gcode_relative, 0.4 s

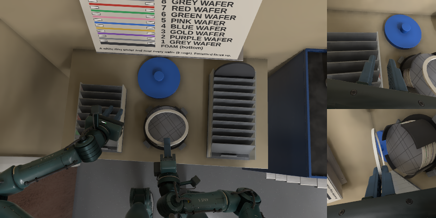R 366 23 996, 88 8 -46, -46 -5 -89, 4. L 463 205 992, 65 -18 -74, -26 -96 1, 25. Base. Camera 309 29 1957, 17 1 -98, 6 -100 0

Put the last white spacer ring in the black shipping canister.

T1 G91 G1 X2.2 Y0.4 Z-14.7 A0.2 B-2.4 C-0.1 S0.0
